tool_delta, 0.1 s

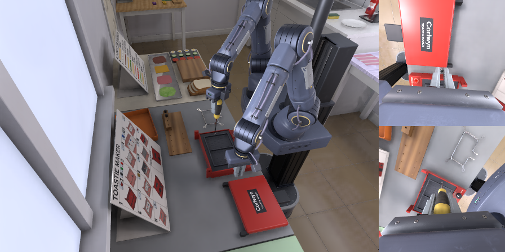R 118 671 821, -1 100 0, 72 0 69, 30. L 181 748 530, 0 100 0, -98 0 -20, 8. Base. Camera 1691, -1 69 73, 100 1 0

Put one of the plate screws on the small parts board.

R500500502500500500471 L500500500500500500497 B500500500
